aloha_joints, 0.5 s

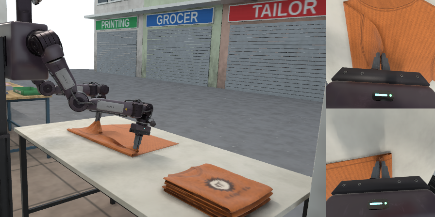R joints 22 10 23 61 -35 -101 -84, 472 -397 42, -27 -1 -96, -96 -7 27, 5. L joints 27 -7 -7 63 -3 -102 -73, 541 119 83, -19 -1 -98, 98 7 -19, 4. Torso joints 860. Base. Camera -454 -1584 524, 67 72 -18, 74 -68 5
[0.472, -0.122, -0.126, 1.100, -0.058, -1.773, -1.274, 0.04, 0.376, 0.183, 0.399, 1.073, -0.607, -1.765, -1.465, 0.05, 0.860, 0.000, 0.000, 0.000]

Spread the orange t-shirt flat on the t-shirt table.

[0.666, -0.131, -0.088, 0.689, -0.059, -1.595, -1.290, 0.05, 0.458, 0.229, 0.313, 0.899, -0.563, -1.726, -1.457, 0.06, 0.860, 0.000, 0.000, 0.000]
